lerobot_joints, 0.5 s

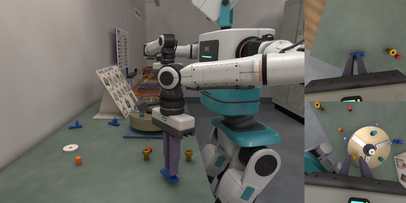R joints 91 19 -81 119 -85 98 54, 317 -28 965, 1 0 -100, 73 -69 0, 32. L joints 83 77 -92 114 -94 83 60, 389 374 866, 0 0 -100, 39 -92 0, 13. Torso joints 349. Base. Camera 509 881 1192, -13 -96 -24, -99 14 -1
{"right_j1.pos": 90.9, "right_j2.pos": 19.2, "right_j3.pos": -80.9, "right_j4.pos": 119.1, "right_j5.pos": -85.1, "right_j6.pos": 97.7, "right_j7.pos": 53.8, "right_grip.pos": 25, "left_j1.pos": 83.5, "left_j2.pos": 76.7, "left_j3.pos": -91.8, "left_j4.pos": 113.6, "left_j5.pos": -94.5, "left_j6.pos": 83.2, "left_j7.pos": 60.4, "left_grip.pos": 10, "t1.pos": 348.8, "forward.pos": 0.0, "left.pos": 0.0, "turn_left.pos": 0.0}

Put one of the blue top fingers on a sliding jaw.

{"right_j1.pos": 92.8, "right_j2.pos": 20.5, "right_j3.pos": -79.4, "right_j4.pos": 107.4, "right_j5.pos": -90.2, "right_j6.pos": 95.6, "right_j7.pos": 51.6, "right_grip.pos": 25, "left_j1.pos": 86.4, "left_j2.pos": 67.1, "left_j3.pos": -88.8, "left_j4.pos": 119.1, "left_j5.pos": -91.7, "left_j6.pos": 89.0, "left_j7.pos": 32.2, "left_grip.pos": 0, "t1.pos": 349.2, "forward.pos": 0.0, "left.pos": 0.0, "turn_left.pos": 0.0}
